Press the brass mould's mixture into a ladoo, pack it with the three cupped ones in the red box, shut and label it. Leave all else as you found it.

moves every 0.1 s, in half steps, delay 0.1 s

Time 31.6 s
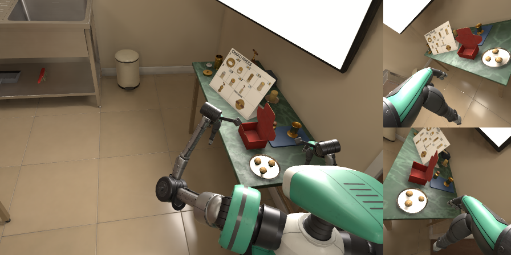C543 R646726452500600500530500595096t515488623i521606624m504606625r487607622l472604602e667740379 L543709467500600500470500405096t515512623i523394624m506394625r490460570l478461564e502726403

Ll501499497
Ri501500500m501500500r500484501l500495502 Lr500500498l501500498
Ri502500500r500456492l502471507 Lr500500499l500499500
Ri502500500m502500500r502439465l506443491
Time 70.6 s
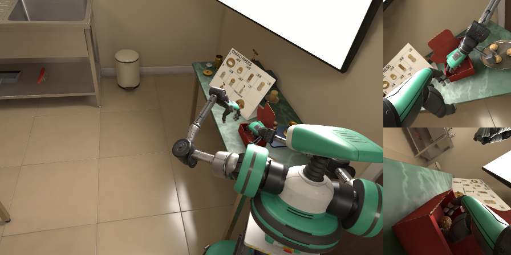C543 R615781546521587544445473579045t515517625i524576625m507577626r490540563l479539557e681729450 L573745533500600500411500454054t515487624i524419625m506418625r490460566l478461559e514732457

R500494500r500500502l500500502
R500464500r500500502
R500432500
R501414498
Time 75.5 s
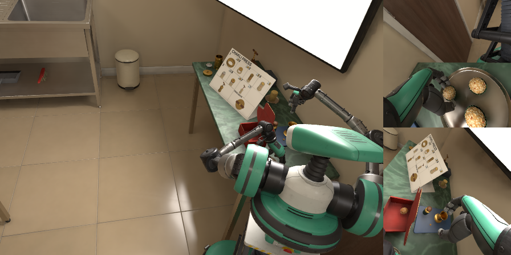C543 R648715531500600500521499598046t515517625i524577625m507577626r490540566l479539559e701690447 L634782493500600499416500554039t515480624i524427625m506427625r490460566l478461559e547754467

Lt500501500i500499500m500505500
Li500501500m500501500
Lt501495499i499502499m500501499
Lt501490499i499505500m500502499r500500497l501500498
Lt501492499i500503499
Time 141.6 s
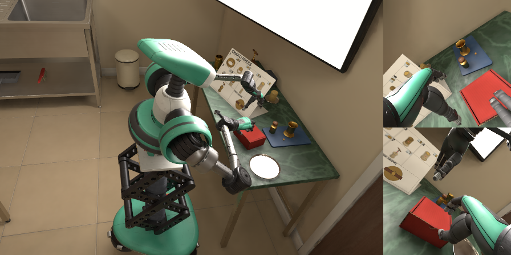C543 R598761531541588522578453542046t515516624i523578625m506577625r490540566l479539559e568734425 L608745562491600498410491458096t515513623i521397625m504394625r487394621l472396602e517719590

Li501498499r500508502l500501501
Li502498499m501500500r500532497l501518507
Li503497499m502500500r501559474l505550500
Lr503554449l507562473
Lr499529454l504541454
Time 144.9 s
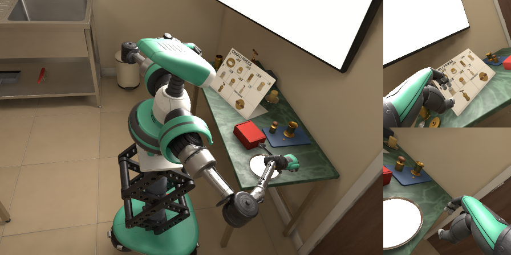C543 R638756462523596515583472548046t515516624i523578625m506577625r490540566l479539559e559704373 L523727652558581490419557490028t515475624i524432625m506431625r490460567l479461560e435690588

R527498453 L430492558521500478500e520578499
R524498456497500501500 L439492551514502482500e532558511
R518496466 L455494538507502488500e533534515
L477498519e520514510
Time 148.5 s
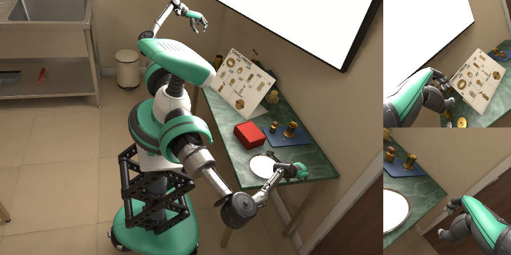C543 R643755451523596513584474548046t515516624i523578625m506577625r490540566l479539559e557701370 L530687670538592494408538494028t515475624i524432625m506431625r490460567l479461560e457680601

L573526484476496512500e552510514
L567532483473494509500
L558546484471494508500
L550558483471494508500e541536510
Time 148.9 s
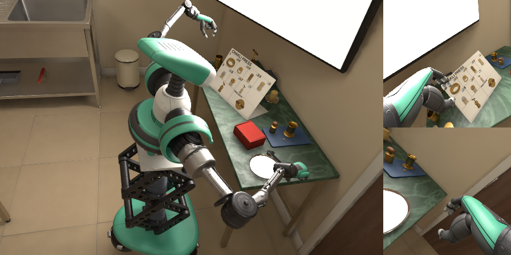C543 R644755451523596513584474548046t515516624i523578625m506577625r490540566l479539559e556700370 L544693666532592479406529484028t515475624i524432625m506431625r490460567l479461560e468681605

L546564482472496506500e530532505
Re500504500 L540566479476500501500e526550504
L531558476483506493500e522558500
L519564473488510487500e514570497
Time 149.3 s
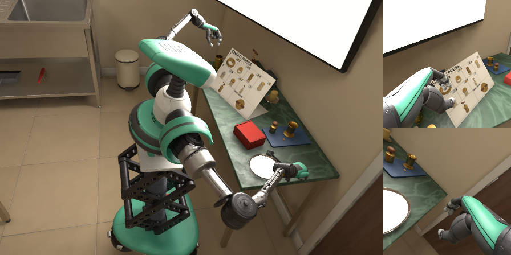C543 R644755451523596513584474548046t515516624i523578625m506577625r490540566l479539559e557701370 L555705660529588462405523480028t515475624i524432625m506431625r490460567l479461560e476690606

L510566476493514480500e504576491
L498552482501514475500e495568490
L491534486507514472500
L478524489511510472500
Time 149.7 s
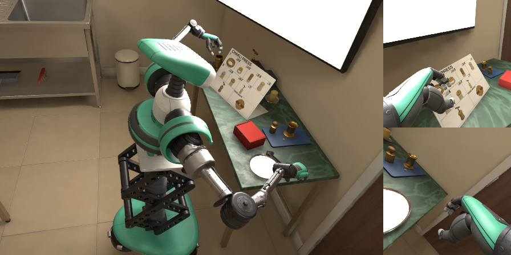C543 R643755451523596513584474548046t515516624i523578625m506577625r490540566l479539559e557701370 L556716656538582458408536487028t515475624i524432625m506431625r490460567l479461560e477702605

L465526497512506475500
L455524504512502475500e472544483
L447522509513500477500e469538481
L438522514514496480500e467534480
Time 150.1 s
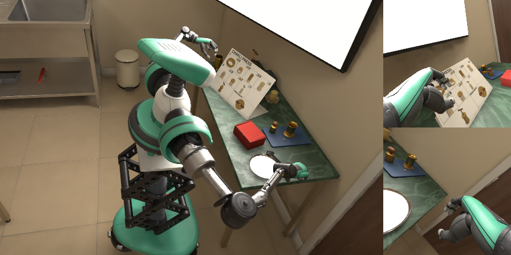C543 R643756451523596513584474548046t515516624i523578625m506577625r490540566l479539559e557701370 L547721657553577465417555495028t515475624i524432625m506431625r490460567l479461560e470714600

L433518517516494482500e465530480
L429514517515492484500e463526479
L427510516516490487500e464522477
L427506516515488489500e464518477
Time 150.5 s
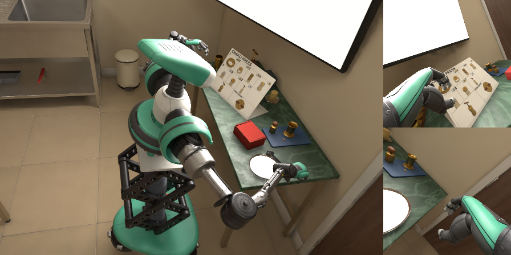C543 R643755451523596513584474548046t515516624i523578625m506577625r490540566l479539559e557701370 L533724661564573478424565497028t515475624i524432625m506431625r490460567l479461560e463720596

L428506514514488493500e466512478
L430506513515490495500e469512481
L437500512515492495500e472506485
L442500510512492496500e474506485
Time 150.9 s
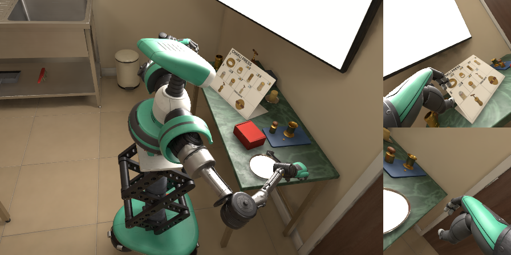C543 R643756451523596513584474548046t515516624i523578625m506577625r490540566l479539559e557701370 L518725664569572491428569498028t515475624i524432625m506431625r490460567l479461560e456723591

L452498507510492497500e478504485
L459498505509494499500e483502489
L469498503507496498500e487500490
L480500503504496500500
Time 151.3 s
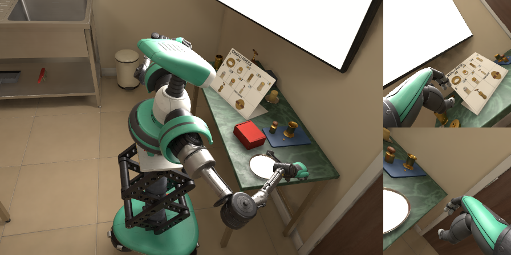C543 R643755451523596513584474548046t515516624i523578625m506577625r490540566l479539559e557701370 L509725666571571499429571500028t515475624i524432625m506431625r490460567l479461560e452723589

L491498501
hold
hold
L500500500
B500502499
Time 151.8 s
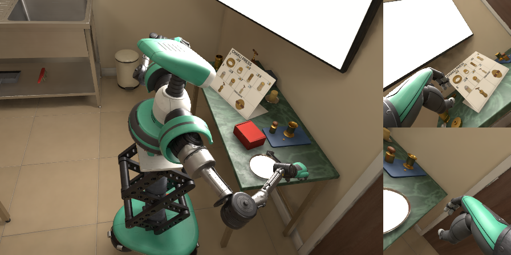C543 R643756451523596513584474548046t515516624i523578625m506577625r490540566l479539559e557701370 L508725666571571501429571499028t515475624i524432625m506431625r490460567l479461560e451723588

B499505496
B498509493
B497513490
B496517488
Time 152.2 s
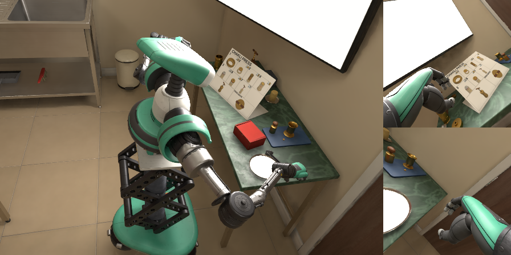C543 R642756451523596513584474547046t515516624i523578625m506577625r490540566l479539559e555701371 L510725668571571500429571500028t515475624i524432625m506431625r490460567l479461560e451723590

B495521485
B495525481
B495529478
B494533476
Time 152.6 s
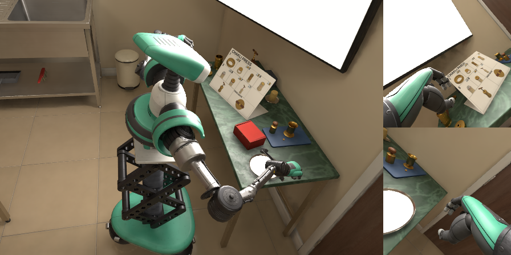C543 R636755452524596512587474543046t515516624i523578625m506577625r490540566l479539559e546701376 L515725675571571496429571504028t515475624i524432625m506431625r490460567l479461560e452723599

B493536474
B492539471
B491542469
B491545467
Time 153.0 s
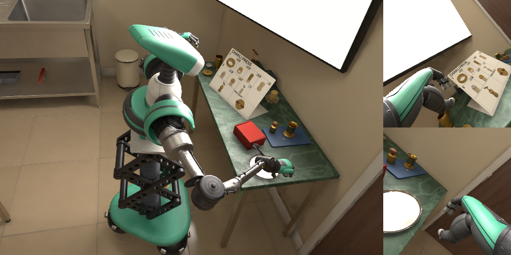C543 R626755455525596509590474535046t515516624i523578625m506577625r490540566l479539559e528701388 L525725688570571490430571510028t515475624i524432625m506431625r490460567l479461560e457723620

B491547465
B491549463
B491551462
B490553461
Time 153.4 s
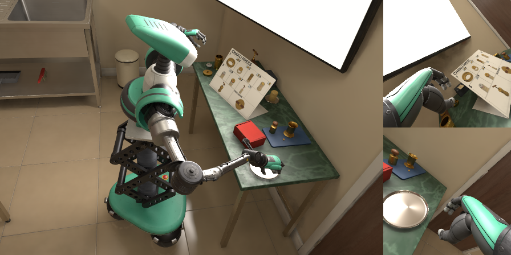C543 R616755459525596507593474526046t515516624i523578625m506577625r490540566l479539559e514701399 L537725700569571483431571517028t515475624i524432625m506431625r490460567l479461560e461723636

B490554460
B490555459
B490556459
B489557459
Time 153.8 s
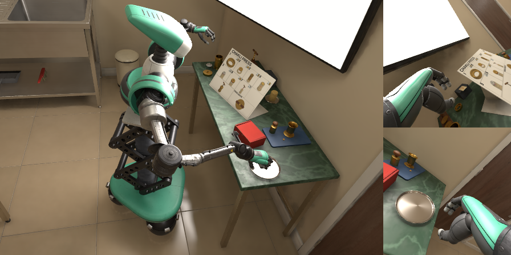C543 R603755465526596504595474515046t515516624i523578625m506577625r490540566l479539559e496701417 L553725714566571475434571525028t515475624i524432625m506431625r490460567l479461560e471723659

B489556459
B490556459
B490555459
B490555460
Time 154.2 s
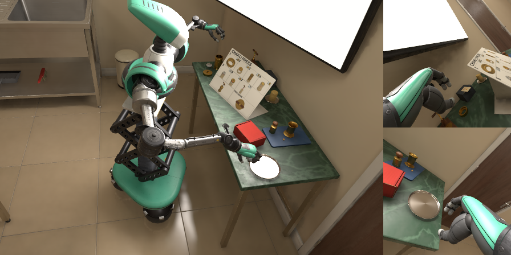C543 R591755473527596501596473504046t515516624i523578625m506577625r490540566l479539559e479701439 L571725726563571468437571532028t515475624i524432625m506431625r490460567l479461560e483723681

B490553461
B490552462
B491549463
B491547465
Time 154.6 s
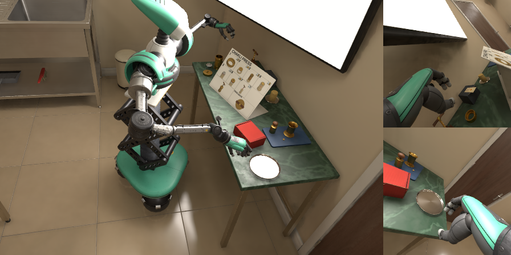C543 R580755483526596497596474492046t515516624i523578625m506577625r490540566l479539559e462701466 L592725737558571460442571540028t515475624i524432625m506431625r490460567l479461560e501723705

B491545467
B492543468
B493540470
B493536473
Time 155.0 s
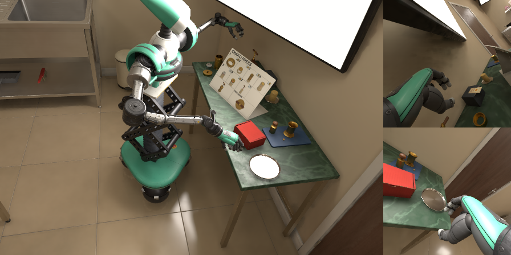C543 R573755490526596495595474484046t515516624i523578625m506577625r490540566l479539559e456701480 L606725742555571455445571545028t515475624i524432625m506431625r490460567l479461560e511723717

B493533476
B494529479
B495526481
B495522484
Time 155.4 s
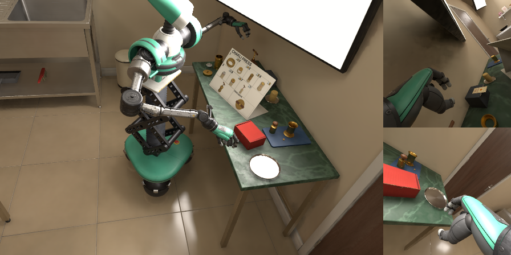C543 R568755496526596493594474477046t515516624i523578625m506577625r490540566l479539559e450701496 L618725745551571452448571548028t515475624i524432625m506431625r490460567l479461560e522723727

B496518487
B497513490
B498509493
B499505496
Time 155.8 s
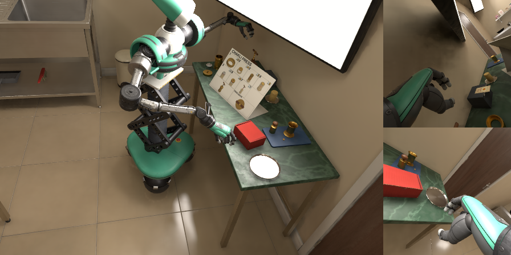C543 R566755500525596492593474474046t515516624i523578625m506577625r490540566l479539559e447701505 L625725747550571450450571550028t515475624i524432625m506431625r490460567l479461560e529723733

hold
hold
hold
hold
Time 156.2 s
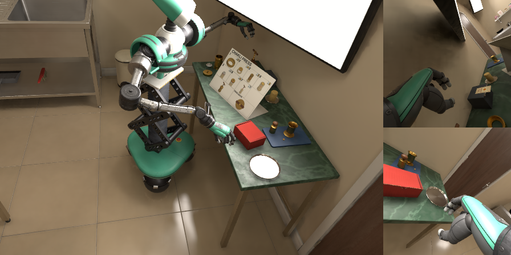C543 R565756500525596493593474473046t515516624i523578625m506577625r490540566l479539559e447701506 L626725747549571450450571550028t515475624i524432625m506431625r490460567l479461560e530723734

hold
L512520468500502500500
L524542434499506502500
L531558411499510504500
